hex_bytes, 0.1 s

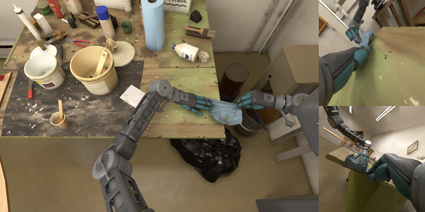R 335 767 391, -60 78 19, -74 -63 24, 0, tips 19 46 124, 27 55 127, 6 49 126, -10 44 56. L 118 823 404, 21 97 9, -97 19 13, 32, tips 55 -104 75, 27 -146 94, 4 -156 98, -17 -144 99. Base. Camera 1587, -3 89 46, 100 4 0

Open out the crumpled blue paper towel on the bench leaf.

800800800800800800FFF800800800800800800800800800800800800800800800800800800D1380080080080380C802800800800800800800800800800
